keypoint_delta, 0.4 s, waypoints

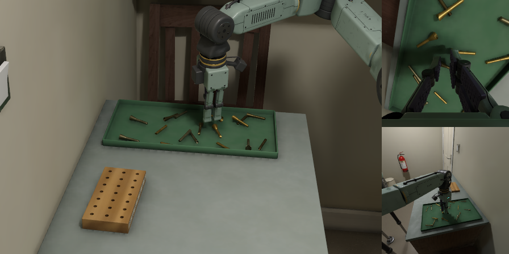R 77 738 1411, 2 99 15, 32 14 -94, 16. Base. Camera 790, 2 49 87, 100 -4 0

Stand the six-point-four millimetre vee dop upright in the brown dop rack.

R464496494515501495484500491 B500500500
